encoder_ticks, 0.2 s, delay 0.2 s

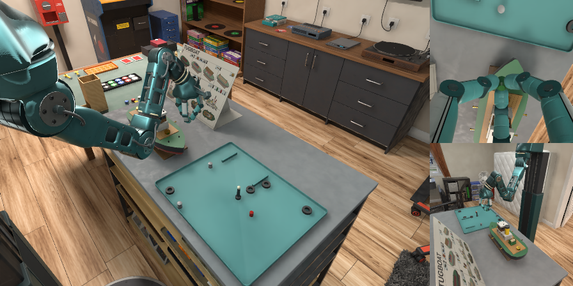R joints -26 36 106 -29 -109 -153, 522 158 1040, 0 0 -100, -94 33 -1, 8, tips 0 -12 152, 11 7 152, -10 6 151. Torso joints 707. Base. Camera 42 -527 1586, 52 58 -63, 75 -67 0
1754,2455,3258,1718,810,310,8,0,-12,152,11,7,152,-10,6,151,707,0,0,2048

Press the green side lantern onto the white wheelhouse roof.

1596,2487,3203,1713,826,337,0,0,-1,146,-3,-2,144,5,-3,143,707,0,0,2048
